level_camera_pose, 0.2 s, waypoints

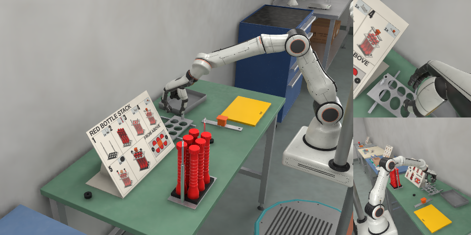R -10 934 1728, 0 100 0, -90 0 45, 44, tips 21 34 177, 33 99 178, 9 99 178, -14 57 94, -31 55 85. Base. Camera 1052, 0 49 87, 100 0 0
R498734682500600500410500545044t500500500i500500500m500500500r500500500l500500500 B500500500

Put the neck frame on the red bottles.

R497736682500600500412500548044i500501500
